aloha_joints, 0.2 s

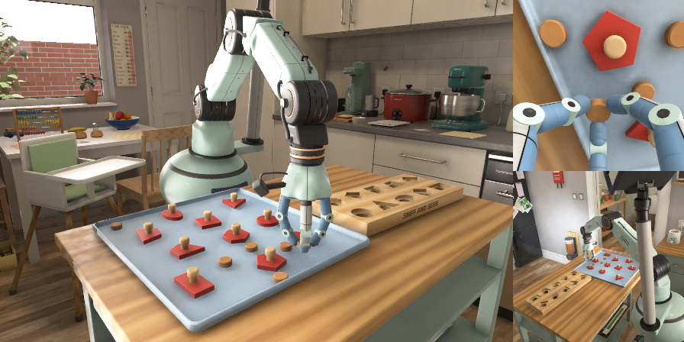R joints 18 47 65 3 60 -156, 592 -193 925, 0 0 -100, -73 68 0, 20, tips 0 -18 146, 15 9 146, -16 9 146. Torso joints 280. Base. Camera 1022 -637 1224, -76 59 -26, 61 79 0
[0.310, 0.822, 1.137, 0.049, 1.056, -2.726, 0.14, 0.000, -0.018, 0.146, 0.015, 0.009, 0.146, -0.016, 0.009, 0.146, 0.280, 0.000, 0.000, 0.000]

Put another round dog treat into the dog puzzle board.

[0.280, 0.763, 1.170, 0.044, 1.081, -2.689, 0.04, 0.000, -0.011, 0.142, 0.006, 0.003, 0.141, -0.006, 0.003, 0.141, 0.280, 0.000, 0.000, 0.000]
